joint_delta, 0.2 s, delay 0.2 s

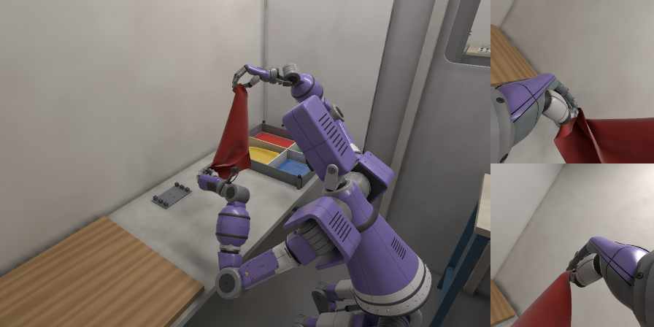R joints 151 42 -64 85 86 -48 27, 584 -74 1394, 57 55 -61, 54 30 78, 0, tips 15 43 123, 21 54 125, 4 49 125, -13 48 121. L joints 75 36 -27 129 15 -71 123, 600 109 1090, 66 -73 -17, -74 -67 0, 0, tips 17 -44 122, 21 -58 125, 4 -57 124, -13 -56 122. Torso joints 328. Base. Camera -150 844 1760, 52 -68 -52, -80 -60 -2

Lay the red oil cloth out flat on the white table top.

Rt502515494i499490496m501496498 L500500500500500500500541t499524503i500483501m500482501r500481500 B500500500
